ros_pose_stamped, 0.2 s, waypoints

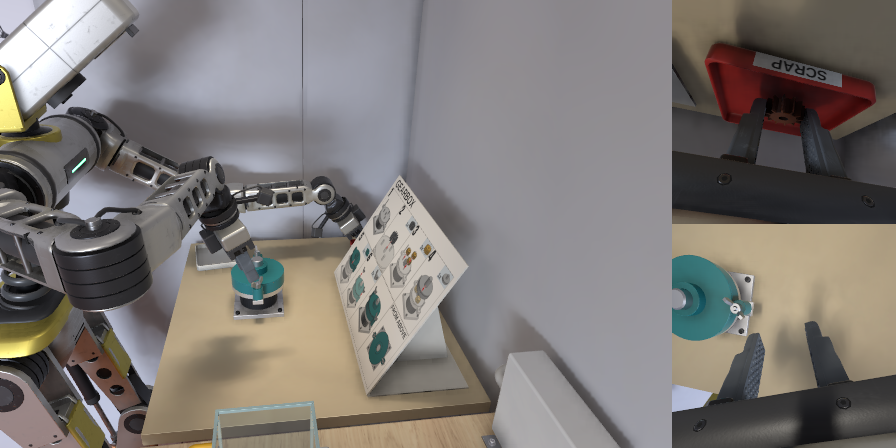R 409 -101 179, 30 16 -94, 38 -92 -4, 38. L 719 250 30, 62 3 -79, -4 100 0, 32. Base. Camera 455 -898 655, 13 89 -43, 99 -14 3
right_pose: {position: {x: 0.4094, y: -0.1012, z: 0.1788}, orientation: {x: -0.967, y: -0.188, z: -0.165, w: 0.052}}
right_gripper: {position: 0.0380}
left_pose: {position: {x: 0.7187, y: 0.2502, z: 0.0295}, orientation: {x: -0.019, y: 0.945, z: 0.007, w: 0.326}}
left_gripper: {position: 0.0323}
base: {forward: 0.0000, left: 0.0000, turn_left: 0.000}

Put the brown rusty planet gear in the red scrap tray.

right_pose: {position: {x: 0.4094, y: -0.1010, z: 0.1790}, orientation: {x: -0.967, y: -0.188, z: -0.164, w: 0.052}}
left_pose: {position: {x: 0.7179, y: 0.2501, z: 0.0221}, orientation: {x: -0.019, y: 0.945, z: 0.007, w: 0.327}}
left_gripper: {position: 0.0004}
base: {forward: -0.0001, left: 0.0000, turn_left: 0.000}
